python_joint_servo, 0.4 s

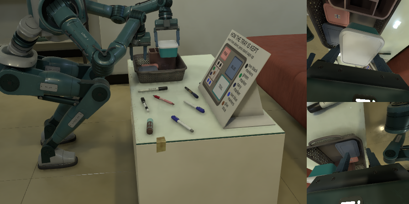R joints 34 46 -32 124 -105 100 153, 374 -167 537, 3 34 -94, -99 11 1, 50. L joints 70 -3 -54 58 66 -93 132, 540 -81 565, -4 -34 -94, 99 -15 1, 95. Torso joints 5. Base. Camera 98 -1791 988, 19 90 -38, 97 -22 -4
right.servo_j([0.598, 0.796, -0.564, 2.165, -1.839, 1.743, 2.665])
right.gripper.move(0.050)
left.servo_j([1.215, -0.052, -0.943, 1.014, 1.160, -1.632, 2.310])
left.gripper.move(0.095)
torso.move(0.005)
base.move(0.000, 0.000, 0.000)

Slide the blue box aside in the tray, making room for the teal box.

right.servo_j([0.603, 0.790, -0.569, 2.158, -1.843, 1.743, 2.664])
left.servo_j([1.232, 0.147, -0.871, 1.380, 1.292, -1.812, 2.488])
left.gripper.move(0.085)
